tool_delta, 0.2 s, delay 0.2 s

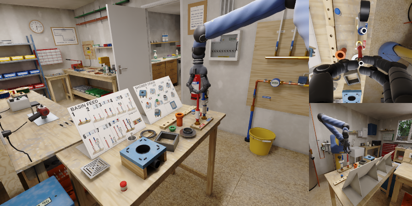R 252 321 986, -3 99 -13, 75 -7 -66, 2, tips 0 -15 159, 15 13 160, -15 7 159. Base. Camera 560, -2 35 94, 100 7 0

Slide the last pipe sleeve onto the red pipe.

R500500503500500500498t500503499i500494497m500500500 B500500500
